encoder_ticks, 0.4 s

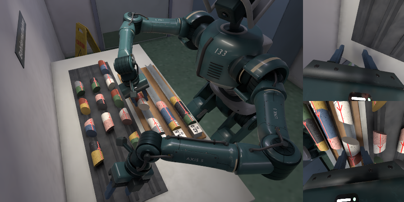R joints 100 17 -98 87 -66 91 -22, 419 -28 102, -26 0 -97, 97 1 -26, 41. L joints 95 53 -93 85 77 -66 -55, 620 322 115, 49 -1 -87, -87 0 -49, 56. Torso joints 303. Base. Camera 623 591 732, -27 -66 -70, -92 39 -1
3187,2242,930,3042,1297,3079,1801,41,3127,2648,989,3010,2922,1295,1425,56,303,0,0,2048

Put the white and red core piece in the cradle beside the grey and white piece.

3171,2186,934,3034,1302,3059,1845,32,3127,2649,989,3011,2922,1295,1425,56,304,0,0,2048
